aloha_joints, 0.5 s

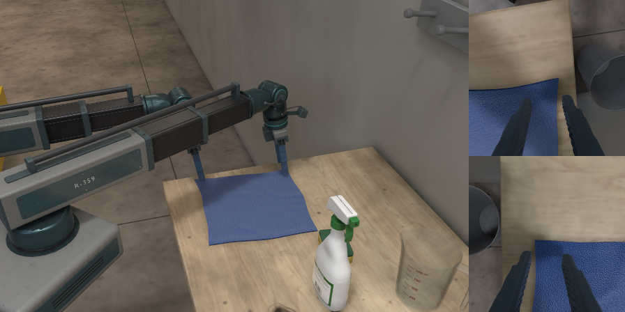R joints 21 139 126 -5 -82 -151, 698 -439 42, 11 -13 -99, -76 -65 0, 37. L joints -40 82 120 2 -80 -9, 540 -247 43, 11 -13 -99, 75 66 0, 37. Torso joints 689. Camera -426 -913 880, 72 41 -56, 49 -87 -1
[-0.694, 0.082, 0.120, 0.028, -1.402, -0.151, 0.46, 0.363, 0.139, 0.126, -0.086, -1.423, -2.636, 0.46, 0.689]

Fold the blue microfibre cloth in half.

[-0.688, 0.084, 0.121, 0.029, -1.402, -0.158, 0.46, 0.359, 0.141, 0.127, -0.086, -1.424, -2.633, 0.46, 0.687]
